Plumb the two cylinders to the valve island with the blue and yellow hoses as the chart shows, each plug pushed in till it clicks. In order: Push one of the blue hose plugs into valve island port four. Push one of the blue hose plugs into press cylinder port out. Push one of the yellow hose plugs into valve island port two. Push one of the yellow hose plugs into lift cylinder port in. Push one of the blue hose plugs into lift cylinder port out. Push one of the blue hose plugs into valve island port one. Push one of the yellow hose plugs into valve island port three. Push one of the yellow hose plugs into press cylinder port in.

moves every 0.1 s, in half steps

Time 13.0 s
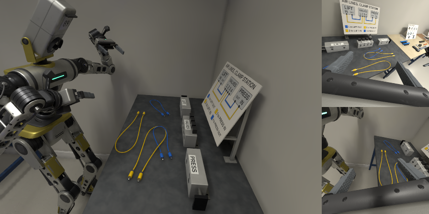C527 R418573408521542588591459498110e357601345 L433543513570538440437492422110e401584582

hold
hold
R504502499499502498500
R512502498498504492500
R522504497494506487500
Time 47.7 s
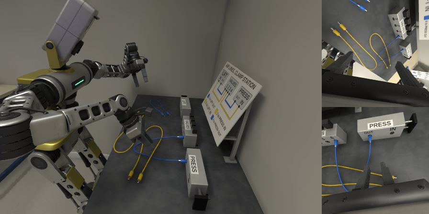C527 R492608385556583503505500400027e419554325 L473583489530586459552450431110e434583561

L504554486513472529500e526484488
L503554491515472527500e522480489
L503552495515472522500e521482487
L501550497517472520500e521482487
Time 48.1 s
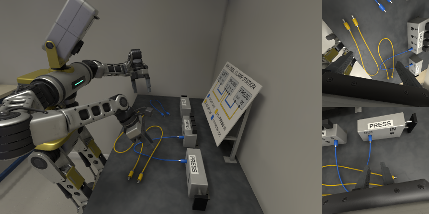C527 R492608385556583503505500400027e419554325 L474595486518595474575470441110e440579558

L501546502520470517500e521480487
L500544508521470514500e519480488
L499542511521472512500e516480491
L498538515520474510500e514480491
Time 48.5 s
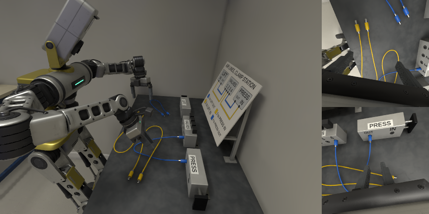C527 R492608385556583503505500400027e419554325 L474604487511599491588486454110e444575555

L499534517521474508500e513482494
L500532519520476504500e512482490
L500528519518478503500e508484493
L500524521518478503500e510484491
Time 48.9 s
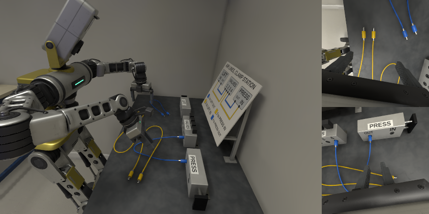C527 R492608385556583503505500400027e419554325 L474612492506599509596497473110e446571553

L500520521517480501500e508486493
L500518519515484500500e505486496
L499516517513486500500e504488499
L500510515510488499500e505492494
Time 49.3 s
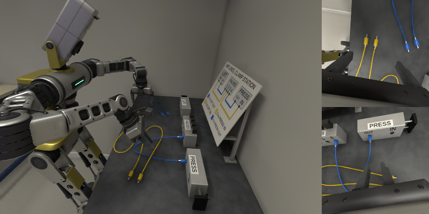C527 R492608385556583503505500400027e419554325 L474616496503598522599500486110e448568552

L502508512508490500500e505494494
L501506510506494500500e503492497
L500504506504496499500
L499500503502498499500
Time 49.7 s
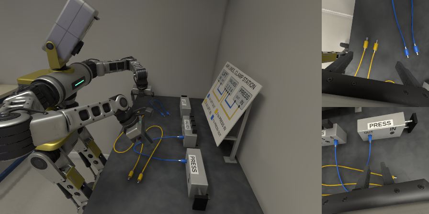C527 R492608385556583503506500400027e419554325 L474618498502596526600500491110e448567552

hold
hold
L500500500500500500460
L500500500500500500460
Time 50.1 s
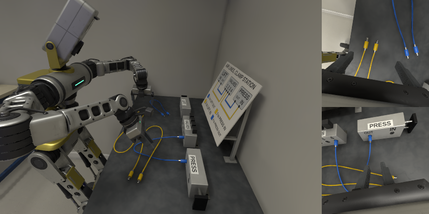C527 R492608385556583503505500400027e419554325 L474618499502596527600500491094e448567551

L500500500500500500460
L500500500500500500460
L500500500500500500473
hold
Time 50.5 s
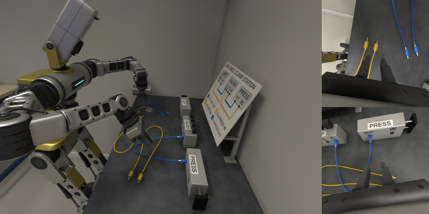C527 R492608385556583503505500400027e419554325 L474618499502596527600500491027e448567551

hold
L501508502
L502520508502500499500
L502542514506500500500
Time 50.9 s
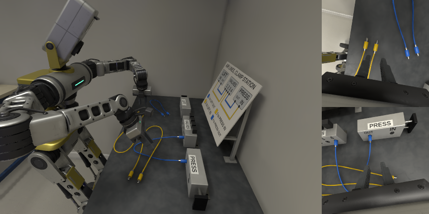C527 R492608385556583503505500400027e419554325 L474620499503596527600500491027e448568552

L502564520508502500500
L503574524508502500500
L504574526506500500500
L502562518504500499500
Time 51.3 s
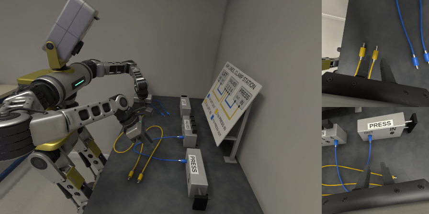C527 R492608385556583503505500400027e419554325 L475635504502594533600501491027e447574552

L501542510
L501522504
L501508502
hold
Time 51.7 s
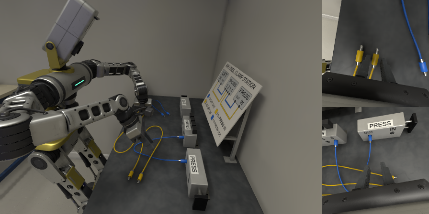C527 R492608385556583503505500400027e419554325 L475641506503594534600500491027e446576553

L500500500500500500474
hold
hold
hold
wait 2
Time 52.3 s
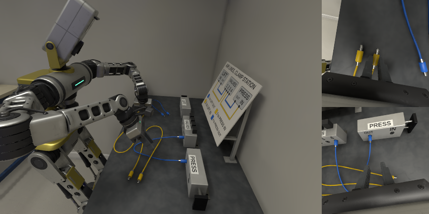C527 R492608385556583503505500400027e419554325 L475641506503594534600500491014e446576553

L500484500500502500500
L500468500500506500500
L506456498502518499500
L510454493504528499500e506472498
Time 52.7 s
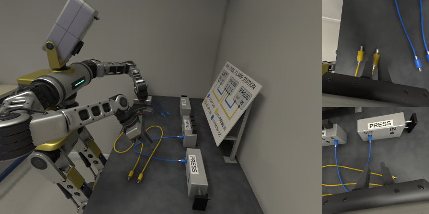C527 R492608385556583503505500400027e419554325 L476635505506594534599500484014e446574553

L519460481504534499500
L528470468502536499500
L537480459502536499500
L541486456504536499500
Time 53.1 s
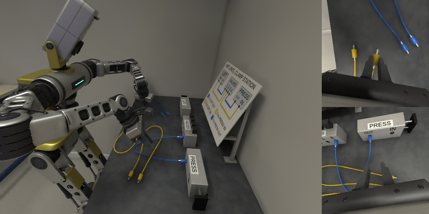C527 R492608385556583503505500400027e419554325 L481628499515593533591500459014e450570549

L542490453503536497500
L541494451501534497500
L540496454501534497500
L540498454501536497500
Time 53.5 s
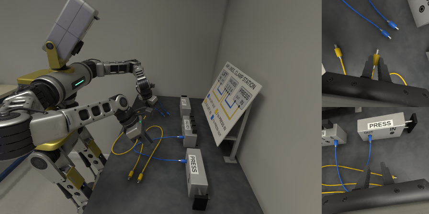C527 R492608385556583503505500400027e419554325 L491627489525592530577500436014e456569541

L543498455501536497500
L544498453501536497500
L543498449501536497500
L538500448501536497500
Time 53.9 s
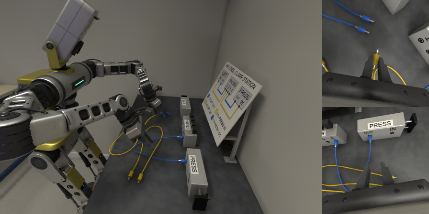C527 R492608385556583503505500400027e419554325 L500626478533591523556500417014e460569534

L539504450501536496500
L539506452501536496500
L538508453501536497500
L538510455501536497500e511498474
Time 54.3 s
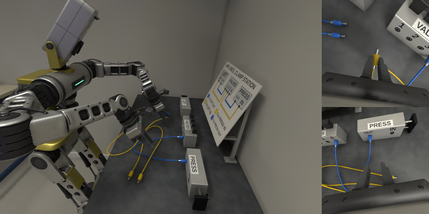C527 R492608385556583503505500400027e419554325 L509627467540590514532500405014e463569528

L538514455499534498500e508500479
L541516456499534496500e509506474
L545520463499534496500
L550520472499532496500
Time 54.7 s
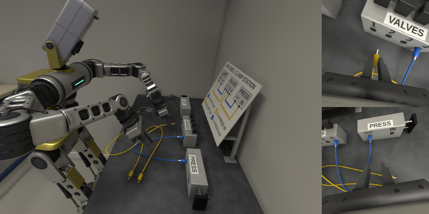C527 R492608385556583503505500400027e419554325 L518631458544590503506500400014e465570522

L545520484499524498500
L536514493499514498500
L518506497499506498500
hold
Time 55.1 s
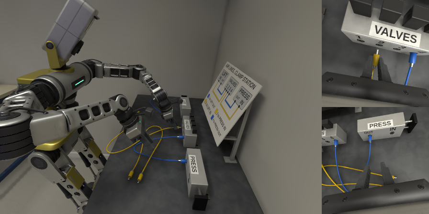C527 R492608385556583503505500400027e419554325 L526634455546589497493500400014e466572519

hold
L501502502500500500500
hold
L501500502501500502500
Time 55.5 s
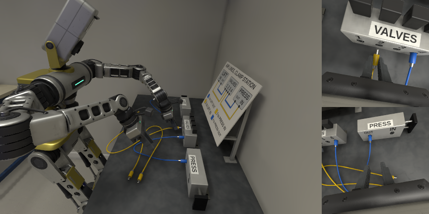C527 R492608385556583503505500400027e419554325 L526634456546589497493500400014e466572519

L500496500500500508500
L502494499500500515500
L504494499501500516500
L504494499500500515500
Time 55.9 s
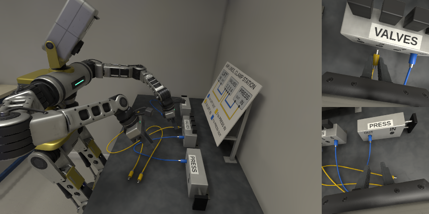C527 R492608385556583503505500400027e419554325 L526633456537593497493500400014e467572517

L506496500500500508500
L510498499
L510500499
L510500499
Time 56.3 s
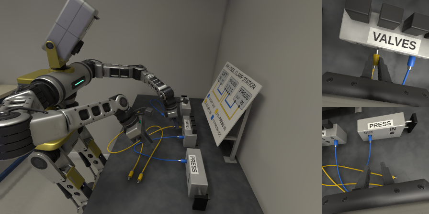C527 R492608385556583503505500400027e419554325 L528633455534594497493500400014e467572515

L512500498
L512500498
L513500500
L515500500
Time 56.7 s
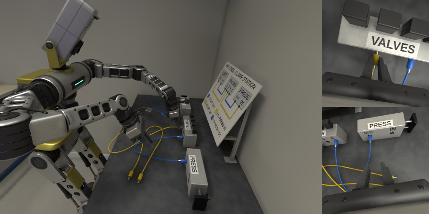C527 R492608385556583503505500400027e419554325 L530633455533594497493500400014e467572513

L515500500
L517500501
L521500500
L521500500
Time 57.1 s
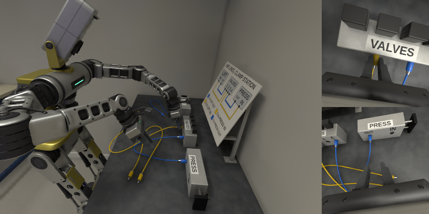C527 R491608385556583503505500400027e419554325 L531633455533594497493500400014e468572511

L516500499
L515500500
L511500501
L506500500
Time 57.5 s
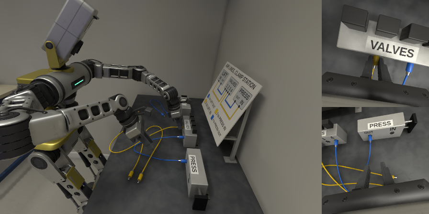C527 R491608385556583503505500400027e419554325 L531633455533595498493500400014e468572511

L503500501
L496500501
hold
hold
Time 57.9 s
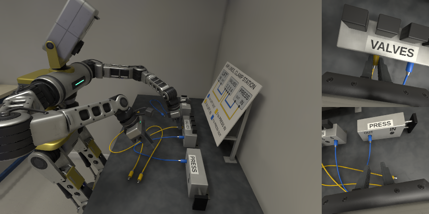C527 R492608385556583503505500400027e419554325 L531633455534594497493500400014e468572512

L500498500
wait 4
L500500500
hold
hold
hold
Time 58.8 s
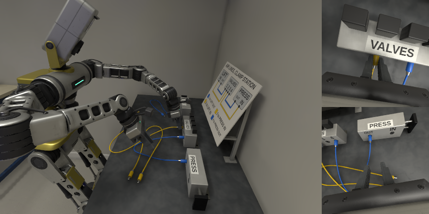C527 R492608385556583503505500400027e419554325 L531633455534594497493500400014e468572512

L500500500500500500514
hold
hold
hold
L496494501
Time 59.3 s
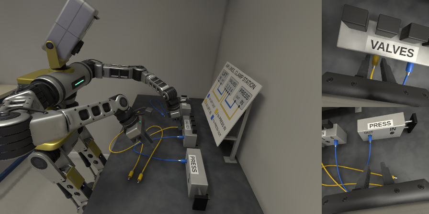C527 R492608385556583503505500400027e419554325 L531633455534594497493500400028e468572512

L490482501
L484466503500494500500
L477454505500482500500
L468454512500470500500
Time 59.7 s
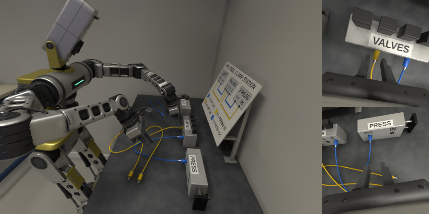C527 R492608385556583503505500400027e419554325 L528626456534594499499500400028e467569515

L459470523502466499500
L451486532502464499500
L447494538500464500500
L444498536500464500500
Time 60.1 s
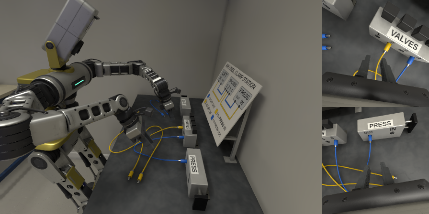C527 R492608385556583503506500400027e419554325 L517622462534594509526500403028e466566521

L444502536502464499500
L444502536502464499500
L443502539500464500500
L443502539500464500500
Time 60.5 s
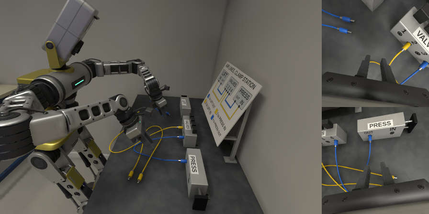C527 R492608385556583503506500400027e419554325 L505622470532593518551500414028e463566528

L442500537503464501500
L442500535503464501500
L442502535502464499500e490498522
L442502535500464500500
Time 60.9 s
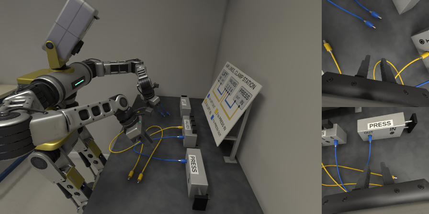C527 R492608385556583503505500400027e419554325 L492622478526593527572500431028e461566533

L442500537500464500500
Re500502500 L442500537503464501500e488486523
L442502535503464501500e489480518
L440502536502464499500e486484521
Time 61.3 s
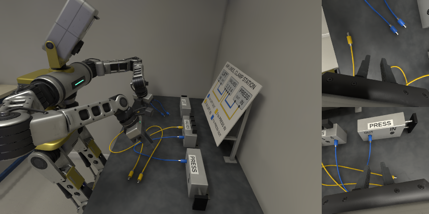C527 R492608385556583503506500400027e419554325 L479622486518592534588500453028e458564539

L440502536500464500500e484482522
L444502534501464502500e484486522
L448506533501464502500
L458512532502468499500
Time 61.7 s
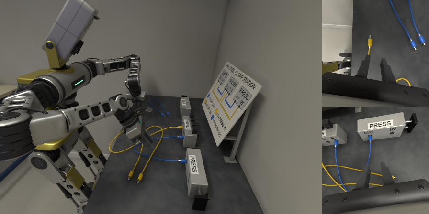C527 R492608385556583503505500400027e419554325 L468622493509592537597500476028e454562544

L476518524502478499500
L492520515501488502500
L500512506501494502500
hold
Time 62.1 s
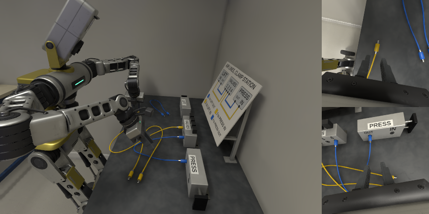C527 R492608385556583503505500400027e419554325 L464626498503592539600500490028e452564547

L500500500
hold
L501504502
L502510508502500499500
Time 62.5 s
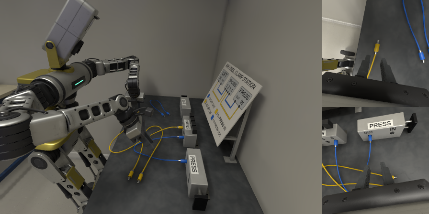C527 R492608385556583503505500400027e419554325 L464627498504592539600500490028e452564547

L503520518504500499500
L505534530506500498500
L507544536508500500500
L504548532506500500500
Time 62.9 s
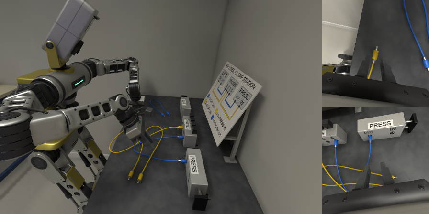C527 R492608385556583503506500400027e419554325 L465633504504590543600500491028e450567549

L501542523504500499500
L502530514
L502520506
hold
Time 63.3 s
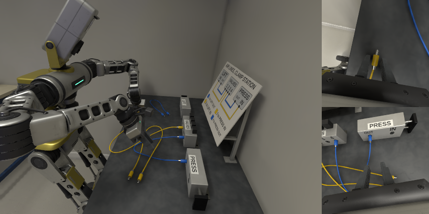C527 R492608385556583503505500400027e419554325 L465641507504589545600500491028e449570550

hold
L500500500500500500472
hold
hold
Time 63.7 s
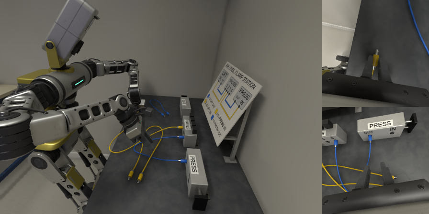C527 R492608385556583503505500400027e419554325 L465641507504589545600500491014e449570550

hold
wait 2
L500484500500502500500
L502466499500506500500
L507454502500516500500e495470506
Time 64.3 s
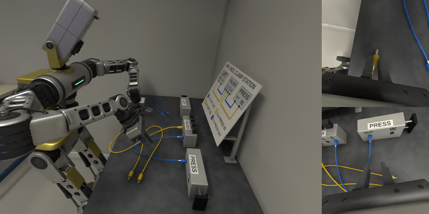C527 R492608385556583503505500400027e419554325 L466636507506589544599500487014e449569551

L514452506502528499500e490470509
L529460512502534499500e484476516
L544470520500536500500
L552480526501536502500
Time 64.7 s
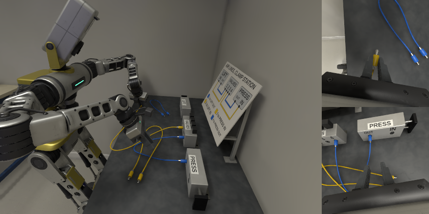C527 R492608385556583503506500400027e419554325 L473628511517589542592500462014e445563554

L555486529500536500500
L557490528499536498500
L556490526499536498500
L556494526500536500500
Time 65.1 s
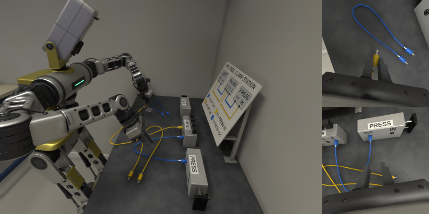C527 R492608385556583503505500400027e419554325 L485626517528589535579500438014e439562560

L559496528502536499500
L557498528502536499500
L555498527499536498500
L555500527499536498500e481498512
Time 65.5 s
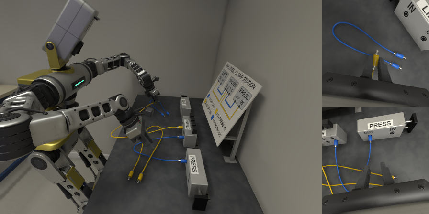C527 R492608385556583503505500400027e419554325 L498625523537589527559500419014e434563563

L555502527500536500500e486494509
L553504529500536500500
L553504529500536500500
L553504528500536500500
